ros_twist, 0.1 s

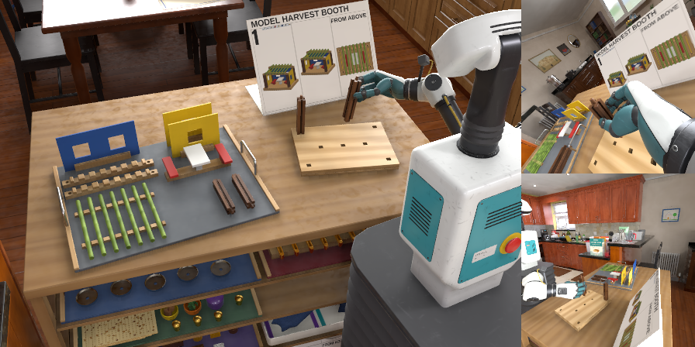R 614 -170 187, 15 96 -25, 99 -15 4, 15, tips 15 30 124, 21 59 126, 5 61 125, -13 56 122, -28 57 110. Base. Camera -575 655 1076, 70 -31 -64, -42 -91 -2

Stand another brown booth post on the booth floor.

twist: {linear: {x: 0.000, y: 0.000, z: 0.000}, angular: {x: 0.00, y: 0.00, z: 0.00}}
gripper: {position: 0.000}
thumb: {thumb_x: 0.000, thumb_y: 0.000, thumb_z: 0.000}
index: {index_x: 0.000, index_y: 0.000, index_z: 0.000}
middle: {middle_x: 0.000, middle_y: 0.000, middle_z: 0.000}
ring: {ring_x: 0.000, ring_y: 0.000, ring_z: 0.000}
little: {little_x: 0.000, little_y: 0.000, little_z: 0.000}
cmd_vel: {linear: {x: 0.000, y: 0.000}, angular: {z: -0.33}}
